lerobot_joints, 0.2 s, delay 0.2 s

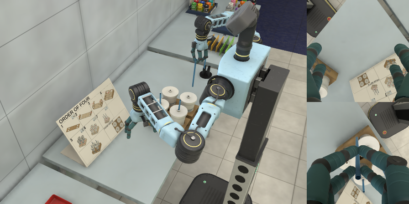R joints 92 64 -75 136 -78 101 106, 328 -195 371, 0 -1 -100, -85 53 -1, 0, tips 18 -6 130, 19 7 130, -19 11 131, -19 -11 131. L joints 105 103 -95 129 -87 99 77, 321 401 335, 0 0 -100, 64 77 0, 105, tips 18 60 131, 19 -60 131, -19 -60 131, -19 61 131. Torso joints 848. Base. Camera -219 1170 1325, 39 -64 -66, -85 -53 0
{"right_j1.pos": 92.0, "right_j2.pos": 64.1, "right_j3.pos": -75.1, "right_j4.pos": 136.4, "right_j5.pos": -77.6, "right_j6.pos": 101.5, "right_j7.pos": 105.8, "right_grip.pos": 0, "right_thumb_x.pos": 18.2, "right_thumb_y.pos": -6.0, "right_thumb_z.pos": 130.4, "right_index_x.pos": 18.6, "right_index_y.pos": 7.3, "right_index_z.pos": 130.4, "right_middle_x.pos": -18.6, "right_middle_y.pos": 10.7, "right_middle_z.pos": 131.3, "right_ring_x.pos": -18.6, "right_ring_y.pos": -10.5, "right_ring_z.pos": 131.0, "left_j1.pos": 104.6, "left_j2.pos": 103.0, "left_j3.pos": -95.0, "left_j4.pos": 129.1, "left_j5.pos": -86.6, "left_j6.pos": 99.1, "left_j7.pos": 76.9, "left_grip.pos": 94, "left_thumb_x.pos": 18.3, "left_thumb_y.pos": 60.5, "left_thumb_z.pos": 130.6, "left_index_x.pos": 18.6, "left_index_y.pos": -60.4, "left_index_z.pos": 131.2, "left_middle_x.pos": -18.6, "left_middle_y.pos": -60.4, "left_middle_z.pos": 131.3, "left_ring_x.pos": -18.6, "left_ring_y.pos": 60.6, "left_ring_z.pos": 130.9, "t1.pos": 848.2, "forward.pos": 0.0, "left.pos": 0.0, "turn_left.pos": 0.0}

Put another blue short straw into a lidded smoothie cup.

{"right_j1.pos": 91.6, "right_j2.pos": 48.4, "right_j3.pos": -77.5, "right_j4.pos": 133.2, "right_j5.pos": -79.7, "right_j6.pos": 99.3, "right_j7.pos": 118.2, "right_grip.pos": 0, "right_thumb_x.pos": 18.2, "right_thumb_y.pos": -5.1, "right_thumb_z.pos": 129.6, "right_index_x.pos": 18.6, "right_index_y.pos": 4.3, "right_index_z.pos": 129.1, "right_middle_x.pos": -18.6, "right_middle_y.pos": 5.6, "right_middle_z.pos": 129.5, "right_ring_x.pos": -18.6, "right_ring_y.pos": -5.3, "right_ring_z.pos": 129.4, "left_j1.pos": 104.6, "left_j2.pos": 103.2, "left_j3.pos": -95.0, "left_j4.pos": 129.3, "left_j5.pos": -86.6, "left_j6.pos": 99.1, "left_j7.pos": 77.0, "left_grip.pos": 93, "left_thumb_x.pos": 18.3, "left_thumb_y.pos": 60.4, "left_thumb_z.pos": 130.6, "left_index_x.pos": 18.6, "left_index_y.pos": -60.3, "left_index_z.pos": 131.3, "left_middle_x.pos": -18.6, "left_middle_y.pos": -60.4, "left_middle_z.pos": 131.4, "left_ring_x.pos": -18.6, "left_ring_y.pos": 60.9, "left_ring_z.pos": 130.9, "t1.pos": 848.3, "forward.pos": 0.0, "left.pos": 0.0, "turn_left.pos": 0.0}
